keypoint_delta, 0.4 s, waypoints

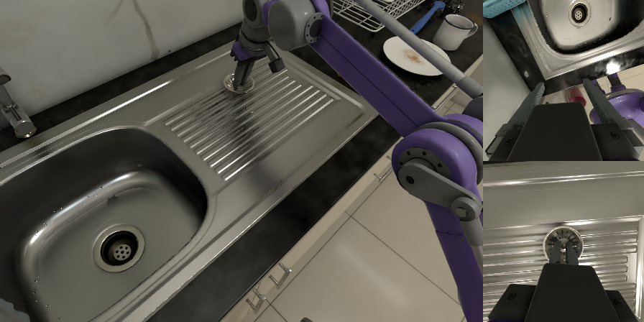R 31 525 652, -15 96 23, 83 0 56, 9. L -228 340 30, 0 100 0, 87 0 49, 80. Camera 1381, 6 80 60, 100 -7 0

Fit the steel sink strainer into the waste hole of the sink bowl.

R501498500503500503495500498 L500500500500500500500500500
